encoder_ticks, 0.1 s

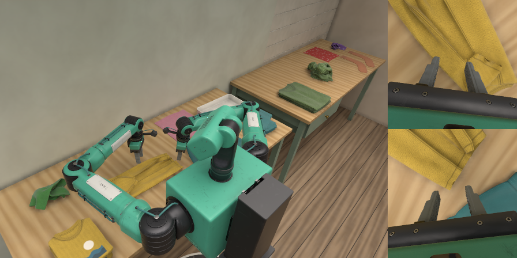R joints 80 53 -86 126 76 -88 30, 478 -211 901, 12 1 -99, 67 -74 7, 46. L joints 86 12 -89 83 93 -91 -67, 585 -29 910, -13 0 -99, -67 74 8, 46. Torso joints 594. Base. Camera -313 540 1946, 54 -57 -62, -69 -72 6
2959,2656,1068,3486,2917,1051,2395,46,3026,2186,1030,2988,3104,1009,1285,46,594,0,0,2048

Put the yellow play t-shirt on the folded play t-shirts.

2946,2656,1074,3496,2900,1051,2507,46,3019,2123,1034,2921,3101,1011,1176,46,593,0,0,2048
